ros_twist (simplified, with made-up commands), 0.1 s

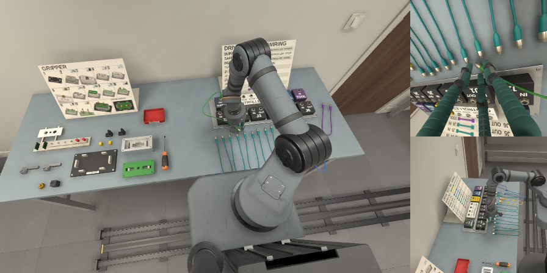R 491 -98 33, 2 -27 -96, -38 89 -26, 30. Base. Head -8 62. Camera 4 160 907, 46 -7 -88, -14 -99 0

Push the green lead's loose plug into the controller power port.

twist: {linear: {x: 0.011, y: 0.009, z: -0.019}, angular: {x: 0.01, y: -0.01, z: 0.18}}
gripper: {position: 0.030}
cmd_vel: {linear: {x: 0.000, y: 0.000}, angular: {z: 0.00}}
head: {pan: 0.00, tilt: 0.00}
